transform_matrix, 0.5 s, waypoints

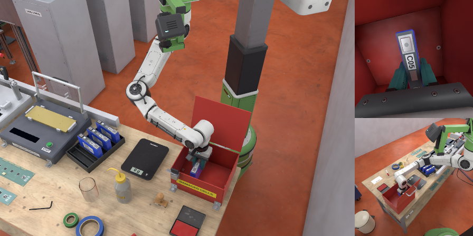R 391 489 75, 5 5 -100, 70 -72 0, 31. Camera 766 1249 1271, -23 -65 -72, -94 34 0
matrix: 0.715 0.698 0.047 0.391 0.696 -0.716 0.049 0.489 0.068 -0.003 -0.998 0.075; gripper: 0.031

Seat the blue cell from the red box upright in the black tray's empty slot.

matrix: 0.732 0.679 0.057 0.398 0.678 -0.734 0.046 0.484 0.073 0.005 -0.997 0.242; gripper: 0.015
